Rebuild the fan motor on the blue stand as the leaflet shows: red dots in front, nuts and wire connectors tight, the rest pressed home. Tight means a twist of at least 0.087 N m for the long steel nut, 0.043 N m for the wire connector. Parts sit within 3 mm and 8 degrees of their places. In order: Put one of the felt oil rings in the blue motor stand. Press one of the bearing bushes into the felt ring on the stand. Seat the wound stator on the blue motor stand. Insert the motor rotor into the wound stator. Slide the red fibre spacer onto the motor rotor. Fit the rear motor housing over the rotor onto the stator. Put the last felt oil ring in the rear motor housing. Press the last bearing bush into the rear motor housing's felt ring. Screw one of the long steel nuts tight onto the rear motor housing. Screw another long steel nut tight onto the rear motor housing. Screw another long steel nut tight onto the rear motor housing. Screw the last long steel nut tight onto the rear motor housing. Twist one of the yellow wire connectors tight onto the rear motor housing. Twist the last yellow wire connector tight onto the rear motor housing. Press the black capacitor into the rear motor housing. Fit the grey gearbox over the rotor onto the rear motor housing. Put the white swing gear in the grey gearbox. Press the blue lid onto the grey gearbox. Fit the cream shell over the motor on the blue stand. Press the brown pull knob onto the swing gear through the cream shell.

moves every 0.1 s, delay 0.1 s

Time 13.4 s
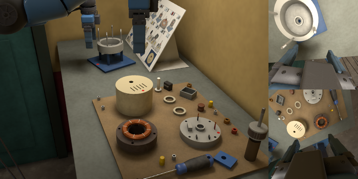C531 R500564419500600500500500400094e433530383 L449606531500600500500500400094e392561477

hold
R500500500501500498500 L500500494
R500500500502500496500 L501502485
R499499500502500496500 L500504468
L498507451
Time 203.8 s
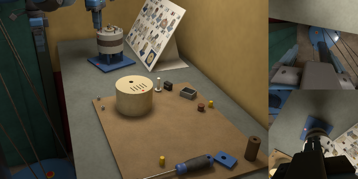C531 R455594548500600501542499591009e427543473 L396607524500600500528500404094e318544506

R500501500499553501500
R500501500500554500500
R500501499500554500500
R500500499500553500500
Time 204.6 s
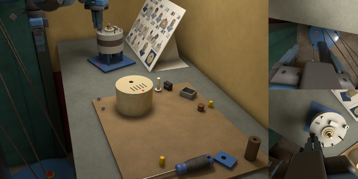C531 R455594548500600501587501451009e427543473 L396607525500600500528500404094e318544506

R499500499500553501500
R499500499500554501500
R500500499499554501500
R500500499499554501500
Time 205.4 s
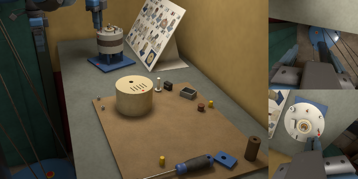C531 R455594548500600501445500417009e427543473 L396607525500600500528500404094e318544506

R499500500500553500500
R499500500500553500500
R499500500500550501500
R499500500500531501500
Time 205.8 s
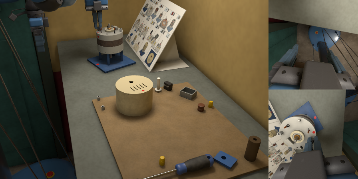C531 R455594548500600500401500484009e427543473 L396607524500600500528500404094e318544506

R500500500500510500500
hold
hold
R500500500500500500515
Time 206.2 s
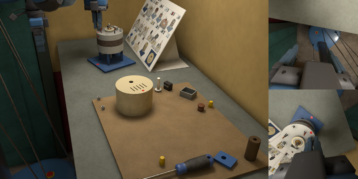C531 R455594548500600500401500511009e427543473 L396607524500600500528500404094e318544506

R500500500500500500507
hold
hold
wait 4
R500500500500488500500
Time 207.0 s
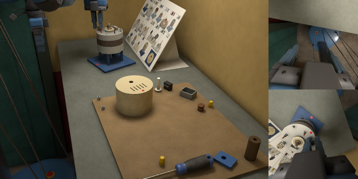C531 R455594548500600500401500511016e427543473 L396607524500600500528500404094e318544506

R500500500500467500500
R500499500500452500500
R500499500500448500500
R500500500500448500500
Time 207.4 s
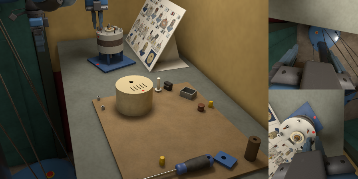C531 R455594548500600500403500478016e427543473 L396607524500600500528500404094e318544506

R500500499500448500500
R500500499500448500500
R500500500500448500500
R500500501500447500500
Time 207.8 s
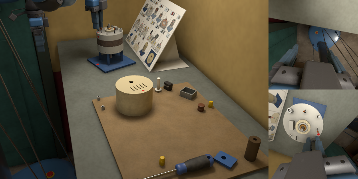C531 R455594548500600500457500410016e427543473 L396607524500600500528500404094e318544506

R500499500500447500500
R500500500500447500500
R500500500500448500500
R500500500500448500500
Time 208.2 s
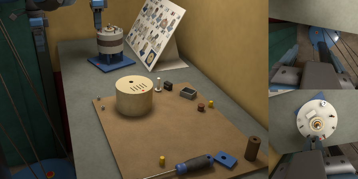C531 R455594548500600500536500407016e427543473 L396607524500600500528500404094e318544506

R500499499501448500500
R500499500501448500500
R500500500500447500500
R500500500500447499500
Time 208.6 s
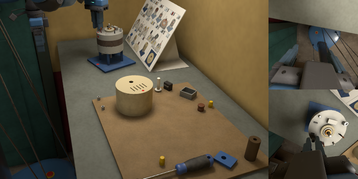C531 R455594548499600501588501452016e427543473 L396607524500600500528500404094e318544506

R500500500500448499500
R500499500500448500500
R500499500500447500500
R500500499500447500500
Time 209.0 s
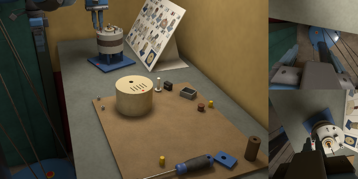C531 R455594548500600500592500539016e427543473 L396607524500600500528500404094e318544506

R500500499500448500500
R500500500500448500500
R500500500500448500500
R499500500500448499500
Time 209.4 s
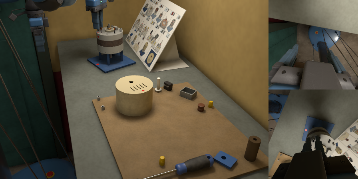C531 R455594548499600500535500594016e428543473 L396607524500600500528500404094e318544506

R499499500501448499500
R500499500501459500500
R500500499500481500500
hold
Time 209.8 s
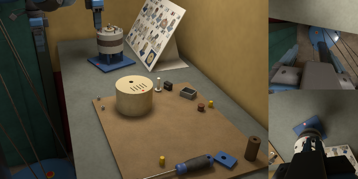C531 R455594548500600500464500593016e427543473 L396607524500600500528500404094e318544506

R500500500500500500500
R500499501500500500484
hold
R500500500
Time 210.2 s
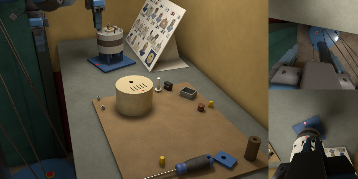C531 R455594548500600500460500592016e427543473 L396607524500600500528500404094e318544506

hold
hold
hold
R500500499500512500500
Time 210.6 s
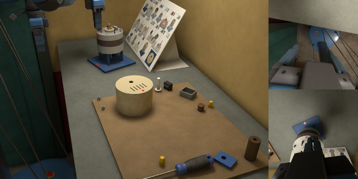C531 R455594548500600500460500592009e427543473 L396607524500600500528500404094e318544506

R500500500500533500500
R500500500500548500500
R500500499500552500500
R500500499500552501500
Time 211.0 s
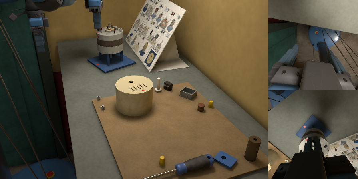C531 R455594548500600500502500600009e427543473 L396607524500600500528500404094e318544506

R500500499500552501500
R500500499500553500500
R500500499500553500500
R500500499499552500500
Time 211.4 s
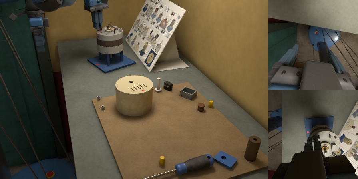C531 R455594548500600501580500560009e427543473 L396607525500600500528500404094e318544506

R500500499499552501500
R500500499500553501500
R500499499500553500500
R500499499500552500500
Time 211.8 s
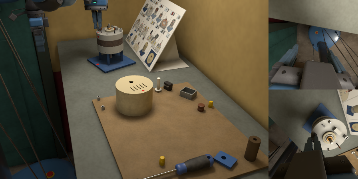C531 R455594548500600501600500494009e427543473 L396607525500600500528500404094e318544506

R500499499500552500500
R500499499500552500500
R500499499500552501500
R500499499500553501500
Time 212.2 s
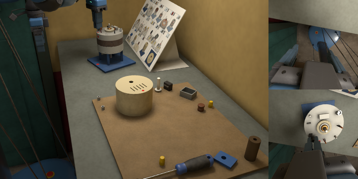C531 R455594548500600501557500418009e427543473 L396607525500600500528500404094e318544506

R500499499500553500500
R500500499500553500500
R500500499500552500500
R500500499500552500500
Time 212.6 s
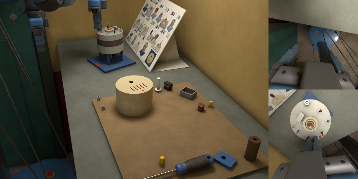C531 R455594548500600501480501402009e427543473 L396607525500600500528500404094e318544506

R500500499500553501500
R499500499500552501500
R499500499499552500500
R499500500499553500500
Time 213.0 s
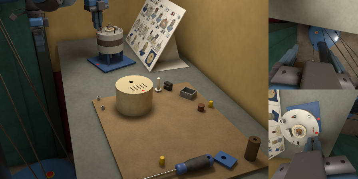C531 R455594548500600501421500438009e427543473 L396607525500600500528500404094e318544506

R499500500500553500500
R499500500500540500500
R499500500500519500500
hold
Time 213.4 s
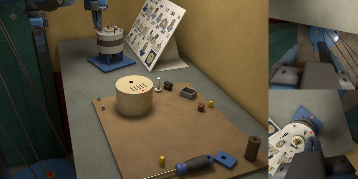C531 R455594548500600500400500510009e427543473 L396607524500600500528500404094e318544506

hold
R499500500500499500514
R499500500500500500507
hold
hold
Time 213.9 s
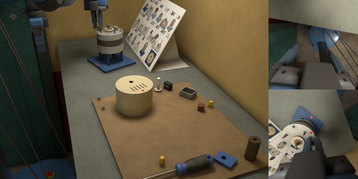C531 R455594548500600500401500512022e427543473 L396607524500600500528500404094e318544506

hold
R501499500
R501499500500496500500
R501500500500477500500
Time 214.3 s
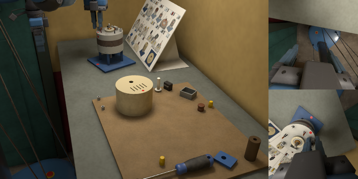C531 R455594548500600500401500511016e427543473 L396607524500600500528500404094e318544506

R500500500500458500500
R500499500500449500500
R500499499500448500500
R500500499500448500500
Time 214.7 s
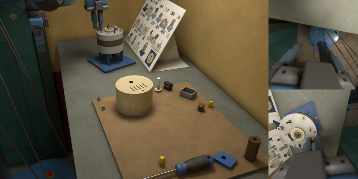C531 R455594548500600500409500459016e427543473 L396607524500600500528500404094e318544506

R500500500500447500500
R500499500500447500500
R500499500500448500500
R500500500500448500500
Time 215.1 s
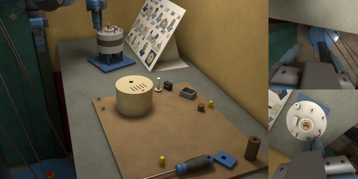C531 R455594548500600500476500403016e427543473 L396607524500600500528500404094e318544506

R500500500500447500500
R500500500500447500500
R500500500500448500500
R500500500500448500500
